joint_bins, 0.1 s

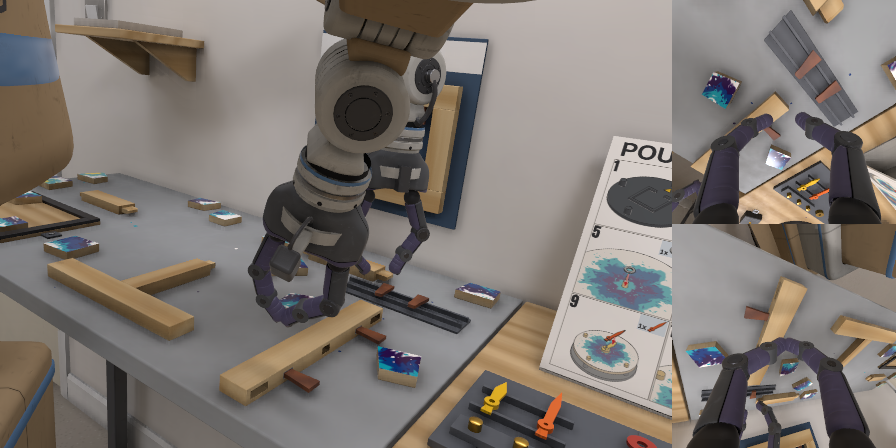R joints 84 6 -95 92 -64 1 23, 324 22 895, -12 37 -92, -87 42 28, 0, tips 0 -4 144, 0 6 146. L joints 100 7 -120 71 -66 17 -20, 460 161 897, 0 0 -100, 100 9 0, 26, tips 0 21 146, 0 -21 147. Torso joints 527. Base. Camera 260 -439 1125, 21 94 -28, 98 -19 10

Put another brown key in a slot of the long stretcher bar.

128 130 125 129 132 129 124 0 128 128 128 128 128 128 125 132 125 122 130 129 86 52 128 128 128 128 128 128 130 128 128 128
